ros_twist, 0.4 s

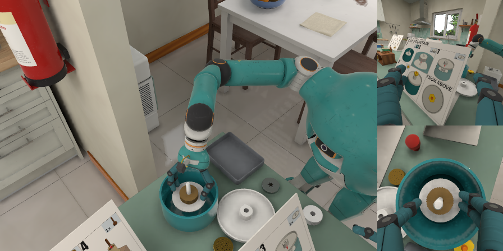R 644 -2 948, 28 26 -92, 65 -76 -2, 72, tips 0 -45 146, 12 44 147, -12 44 147. L 422 377 1079, 80 -59 -7, -59 -81 4, 126, tips 0 75 145, 12 -74 147, -12 -74 147. Base. Camera 799 454 1743, -23 -64 -73, -92 39 -5

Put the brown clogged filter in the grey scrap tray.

right_twist: {linear: {x: 0.000, y: 0.000, z: -0.016}, angular: {x: 0.00, y: 0.00, z: 0.00}}
right_gripper: {position: 0.070}
right_thumb: {thumb_x: 0.000, thumb_y: 0.005, thumb_z: 0.000}
right_index: {index_x: 0.000, index_y: -0.004, index_z: 0.000}
right_middle: {middle_x: 0.000, middle_y: -0.005, middle_z: 0.000}
left_twist: {linear: {x: 0.000, y: 0.000, z: 0.000}, angular: {x: 0.00, y: 0.00, z: 0.00}}
left_gripper: {position: 0.126}
left_thumb: {thumb_x: 0.000, thumb_y: 0.000, thumb_z: 0.000}
left_index: {index_x: 0.000, index_y: 0.000, index_z: 0.000}
left_middle: {middle_x: 0.000, middle_y: 0.000, middle_z: 0.000}
cmd_vel: {linear: {x: 0.000, y: 0.000}, angular: {z: 0.000}}
